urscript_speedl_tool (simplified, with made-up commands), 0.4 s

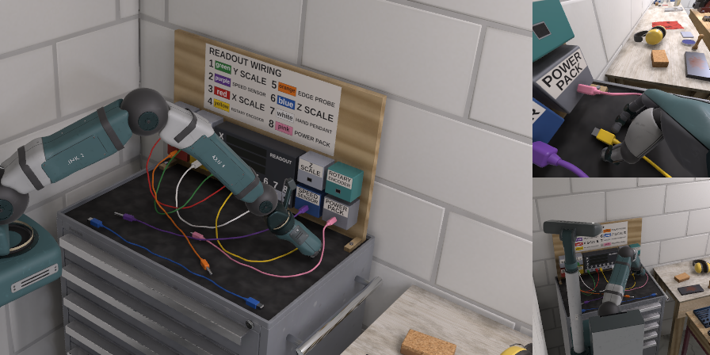R 179 1115 1680, 17 74 66, 75 33 -57, 20, tips 15 7 124, 21 43 118, 5 40 64. Base. Camera 1118, 3 48 88, 100 -6 0

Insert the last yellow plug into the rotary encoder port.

speedl(in_tool([0.006, -0.003, 0.004, 0.01, 0.00, 0.00]), a=5)
rq_move(202)
set_thumb([0.000, 0.000, 0.000])
set_index([0.000, 0.000, 0.000])
set_middle([0.000, 0.000, 0.000])
set_base([0.000, 0.000, 0.000])
